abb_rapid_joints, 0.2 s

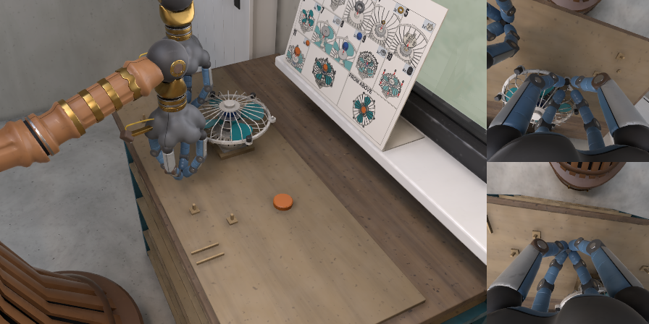R joints 45 -12 -61 109 -11 -102 -41, 457 -66 75, 0 0 -100, 60 80 0, 10, tips 0 -14 179, 15 0 180, -1 16 180, -14 0 179. L joints 32 79 -126 108 -114 61 -123, 535 95 143, 0 0 -100, -87 49 0, 24, tips 0 22 179, 21 0 179, 0 -21 179, -22 0 179. Torso joints 572. Base. Camera 230 -881 819, 33 68 -65, 90 -43 0
T_ROB_R: MoveAbsJ [45.3,-12.4,-60.6,109.0,-11.3,-102.4,-40.7], vmax, fine, tool0;
T_ROB_R: g_MoveTo 9.8;
T_ROB_R: Set_thumb [0.0,-13.8,178.7];
T_ROB_R: Set_index [14.9,0.0,179.7];
T_ROB_R: Set_middle [-0.9,15.6,179.8];
T_ROB_R: Set_ring [-14.3,0.1,179.0];
T_ROB_L: MoveAbsJ [31.8,79.4,-125.7,108.0,-114.2,60.8,-123.2], vmax, fine, tool0;
T_ROB_L: g_MoveTo 23.6;
T_ROB_L: Set_thumb [0.0,21.7,179.2];
T_ROB_L: Set_index [21.3,-0.1,178.9];
T_ROB_L: Set_middle [-0.2,-21.5,179.1];
T_ROB_L: Set_ring [-21.5,0.1,179.0];
Set_torso [572.2];
Set_base [0.0,0.0,0.0];

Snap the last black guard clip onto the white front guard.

T_ROB_R: MoveAbsJ [46.3,-6.5,-66.1,111.3,-6.6,-108.5,-36.3], vmax, fine, tool0;
T_ROB_R: g_MoveTo 0.0;
T_ROB_R: Set_thumb [0.0,-11.2,177.7];
T_ROB_R: Set_index [9.3,0.3,177.1];
T_ROB_R: Set_middle [-1.0,10.4,177.4];
T_ROB_R: Set_ring [-8.7,-0.4,176.2];
T_ROB_L: MoveAbsJ [31.8,79.4,-125.7,107.9,-114.1,60.8,-123.2], vmax, fine, tool0;
T_ROB_L: g_MoveTo 23.8;
T_ROB_L: Set_thumb [0.0,21.8,179.2];
T_ROB_L: Set_index [21.4,-0.1,178.9];
T_ROB_L: Set_middle [-0.2,-21.6,179.1];
T_ROB_L: Set_ring [-20.8,0.1,178.8];
Set_base [0.0,-0.1,0.0];
